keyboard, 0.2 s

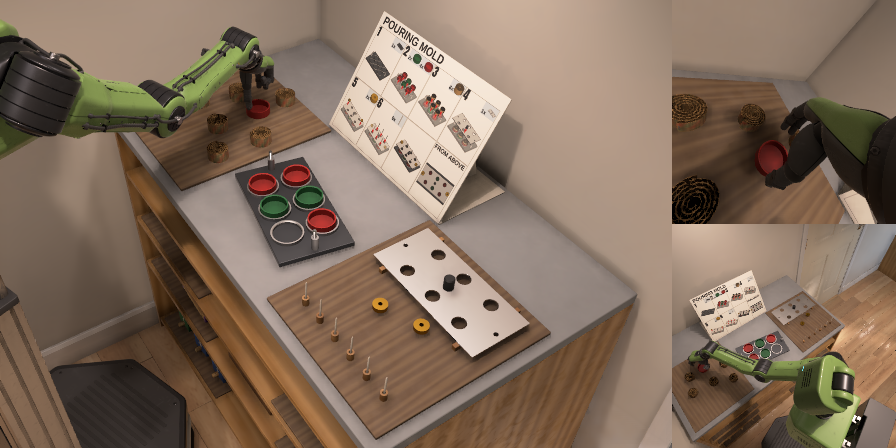R -182 1059 1555, 0 100 0, 29 0 96, 74, tips 15 2 124, 24 92 126, 7 91 125, -10 40 66. Base. Camera 1120, 1 69 72, 100 -1 0

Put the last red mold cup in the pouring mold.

> d1 f4
